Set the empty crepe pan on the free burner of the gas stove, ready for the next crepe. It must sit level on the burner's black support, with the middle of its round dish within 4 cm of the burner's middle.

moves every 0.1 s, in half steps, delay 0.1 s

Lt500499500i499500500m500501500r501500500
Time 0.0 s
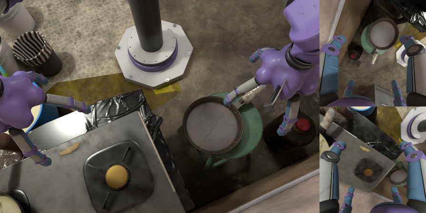C571 R417637289500600500598500520195t500390679i609500679m500609679r391500679 L564654310500600500402500480196t500610679i610500679m500390679r390500679

L503508507500502500500t500488500i488500500m500512500r512500500
L510522518498504501500i488500500m500512500r512500500
L515540531496508502500t500490500i489500500m500511500r511500500
L521558541496510500500t500494500i489500500m500511500r511500500
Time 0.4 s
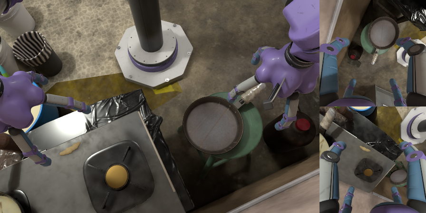C571 R417637289500600500598500520195t500390679i609500679m500609679r391500679 L565657313500600499402500482177t500598679i598500679m500402679r402500679

L525572548494512500500t500495500i489500500m500511500r511500500
L528582556494514500500t500495500i489500500m500511500r511500500
L528588556494514500500t500493500i489500500m500511500r511500500
L527590554492514501500t500492500i489500500m500511500r511500500
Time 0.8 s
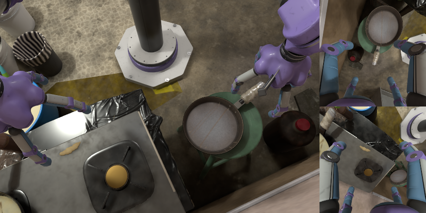C571 R417637289500600500598500520195t500390679i609500679m500609679r391500679 L571675325499600495400499493153t500590679i583500679m500417679r417500679

L525592550492516501500t500492500i489500500m500511500r511500500
L525594550494516500500t500491500i489500500m500511500r511500500
L524596546494514500500t500491500i488500500m500512500r512500500
L522598543492514501500t500491500i488500500m500512500r512500500
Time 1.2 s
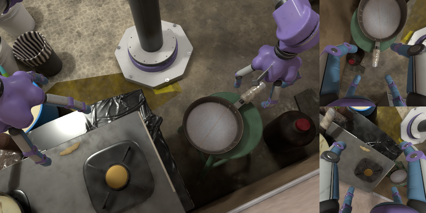C571 R417637289500600500598500520195t500390679i609500679m500609679r391500679 L575693334498600491400498503131t500580679i571500679m500429679r429500679

L520590537492514501500t500491500i488500500m500512500r512500500
L517576530494510500500t500489500i489500500m500511500r510500500
L513554521496508500500t500488500i495500500m500505500r505500500
L508536514t500488500i496500500m500504500r504500500
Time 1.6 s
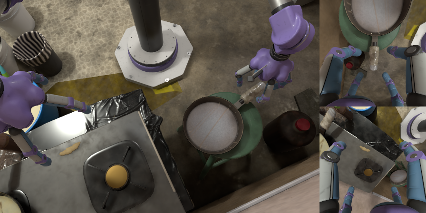C571 R417637289500600500598500520195t500390679i609500679m500609679r391500679 L580712342496599487401497513101t500564679i556500679m500444679r443500679

L503520507497502499500t500498499i495500499m500505499r505500499
L501508502t500492498i485500496m500515496r516500496
Lt500495499i495500499m500505499r505500499
Lt500489498i490500497m500510497r510500497
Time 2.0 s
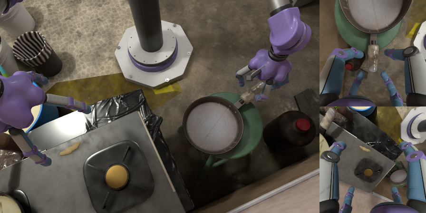C571 R417637289500600500598500521195t500390679i609500679m500609679r391500679 L580715343496599486401498514082t500555678i546500677m500454677r454500677

Lt500500501i508500502m500492502r491500502
L500508500i509500502m500491502r491500502
L499522498
L500536496
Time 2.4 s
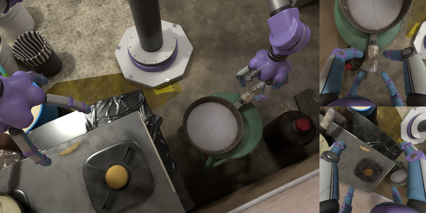C571 R417637289500600500598500520195t500390679i609500679m500609679r391500679 L580717343496599486401498514088t500554679i554500679m500446679r446500679

L502550495
L503550497
L503540497t500499500i499500500m500501500r501500500
L501526497t500495500i495500500m500505500r505500500
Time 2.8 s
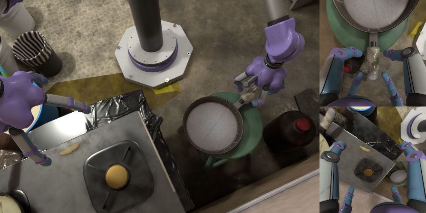C571 R417637289500600500598500521195t500390679i609500679m500609679r391500679 L581726342496599486401498514090t500555679i555500679m500445679r445500679

L500516500
L500510500t500495500i495500500m500505500r505500500
Lt500495500i495500500m500505500r505500500
Lt500495500i495500500m500505500r505500500
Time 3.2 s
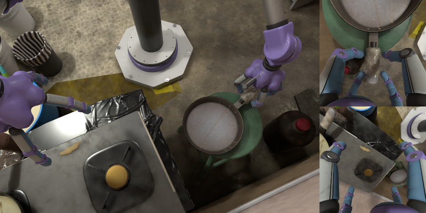C571 R417637289500600500598500521195t500390679i609500679m500609679r391500679 L581729342496599486401498514078t500549679i549500679m500451679r451500679

Lt500495500i495500500m500505500r505500500
Lt500495500i495500500m500505500r505500500
Lt500495500i495500500m500505500r505500500
Lt500499500i495500500m500505500r505500500
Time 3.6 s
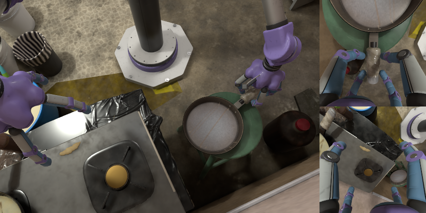C571 R417637289500600500598500520195t500390679i609500679m500609679r391500679 L581729342496599486401498514066t500542679i543500679m500457679r457500679

Lt500501500i495500500m500505500r505500500
Li495500500m500505500r505500500
Li501500500m500505500r505500500
Lm500505500r505500500
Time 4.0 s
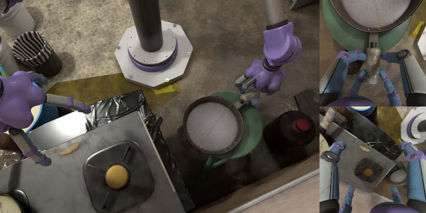C571 R417637289500600500598500520195t500390679i609500679m500609679r391500679 L581729342496599486401498514060t500543679i539500679m500463679r463500679

Lm500505500r505500500
Lm500501500r502500500
Lt500496499i493500498m500505498r505500498
Lt500492497i487500496m500511495r510500495
L498500505500496500500t500489496i484500494m499515493r515500493
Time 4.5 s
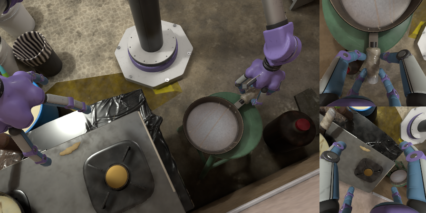C571 R417637289500600500598500521195t500390679i609500679m500609679r391500679 L581729342496599486401498514054t500541678i537499678m501467678r467501679

L493500514500492500500i487501495
L485500526500484500500i490503496r513499494
L477500538500474500500m497512495r512498495
L469500545500468500500
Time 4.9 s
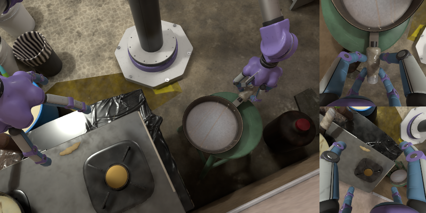C571 R417637289500600500598500520195t500390679i609500679m500609679r391500679 L578729346497599485400497505052t500540678i535498677m503469678r469501678

L467500544500468500500i491504497m495512495
L465500541499468498500
L462500540501468497500
L460500539502468499500i490504496m493511495r511498495
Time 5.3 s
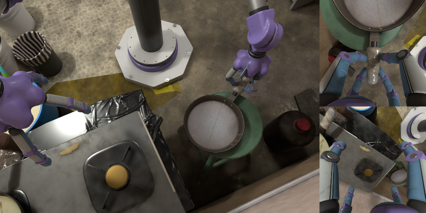C571 R417637289500600500598500520195t500390679i609500679m500609679r391500679 L571729355500599484402498482052t500540678i535499678m503469678r469501678

L458500535500468500500
L457500533502468499500
L455500532502468499500
L453500526502468499500
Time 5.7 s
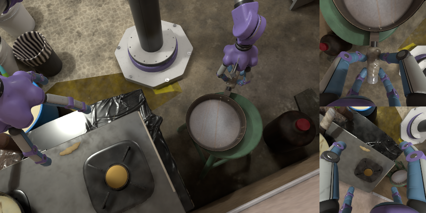C571 R417637289500600500598500520195t500390679i609500679m500609679r391500679 L562729362504599485409497459052t500540678i535499677m502469678r469501678

L452502525502468499500i491505497m492512495
L450500521502468499500
L448500520502468499500r512497495
L448500515502468499500
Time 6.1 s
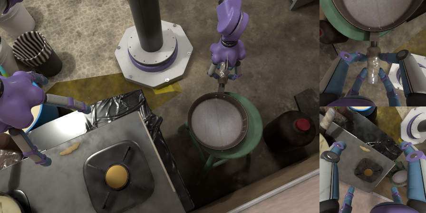C571 R417637289500600500598500520195t500390679i609500679m500609679r391500679 L550729368508599487422497437052t500540678i535499677m502469678r469501678

L447500513500468500500
L452500509500472500500i492506497m491511495r513496494
L462500507502478499500
L475500502502484499500
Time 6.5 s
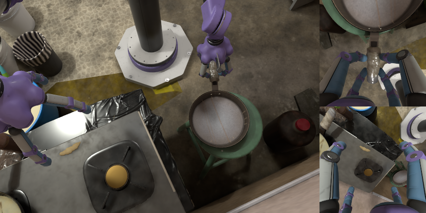C571 R417637289500600500598500520195t500390679i609500679m500609679r391500679 L540729370510599488436497423052t500540678i535499678m502469678r469501678

L484500502503490501500
L492500501503494501500
hold
hold
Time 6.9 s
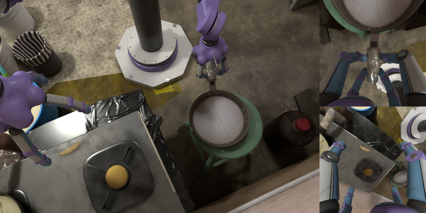C571 R417637289500600500598500521195t500390679i609500679m500609679r391500679 L538729370511599489440498420052t500540678i535499678m502469678r469501678

Li493504497m494511495
Lt500496499i496503499m496505498r506498498
Lt500501500i501500500m500499500r499500500
Lt500503500i502500500m500498500r498500500
L500500500t500504500i504501500m499496500r496500500
Lt500512501i513501501m498482500r482499500
Lt500518500i518501501m498477500r477499500
Lt500511500i514501501m499483500r483499500
